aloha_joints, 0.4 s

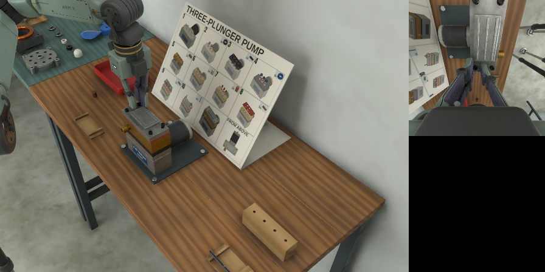R joints -67 107 69 127 -116 -96 22, 576 -4 160, 1 0 -100, -100 -8 -1, 15. Torso joints 617. Base. Camera 246 -791 826, 41 60 -69, 82 -57 -1
[-1.170, 1.866, 1.200, 2.208, -2.017, -1.675, 0.379, 0.12, 0.617, 0.000, 0.000, 0.000]

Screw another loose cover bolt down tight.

[-1.172, 1.854, 1.217, 2.172, -2.004, -1.685, 0.423, 0.12, 0.618, 0.000, 0.000, -0.001]
